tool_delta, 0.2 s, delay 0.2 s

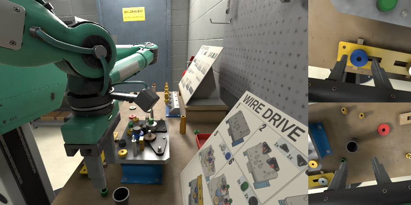R -99 216 231, 0 100 0, -7 0 -100, 48. L -201 330 551, 0 100 0, -6 0 -100, 49. Base. Camera 379, -1 36 93, 100 4 0

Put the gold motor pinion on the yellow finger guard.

R500500500 L547526447500500427474 B500500500
